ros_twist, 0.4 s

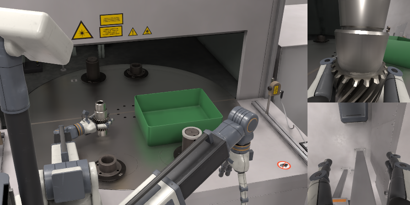R 545 68 254, 0 0 -100, 0 100 0, 126, tips 0 -75 146, 12 74 147, -12 74 147. L 270 846 74, 91 42 0, 42 -91 1, 21, tips 0 23 143, 12 -15 144, -12 -15 143. Camera 55 -813 1113, 22 84 -50, 97 -25 1

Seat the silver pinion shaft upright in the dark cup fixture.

right_twist: {linear: {x: 0.000, y: 0.000, z: 0.000}, angular: {x: 0.00, y: 0.00, z: 0.00}}
right_gripper: {position: 0.126}
right_thumb: {thumb_x: 0.000, thumb_y: 0.000, thumb_z: 0.000}
right_index: {index_x: 0.000, index_y: 0.000, index_z: 0.000}
right_middle: {middle_x: 0.000, middle_y: 0.000, middle_z: 0.000}
left_twist: {linear: {x: 0.001, y: 0.000, z: 0.028}, angular: {x: 0.01, y: 0.00, z: 0.00}}
left_gripper: {position: 0.001}
left_thumb: {thumb_x: 0.000, thumb_y: 0.000, thumb_z: 0.000}
left_index: {index_x: 0.000, index_y: 0.000, index_z: 0.000}
left_middle: {middle_x: 0.000, middle_y: 0.000, middle_z: 0.000}
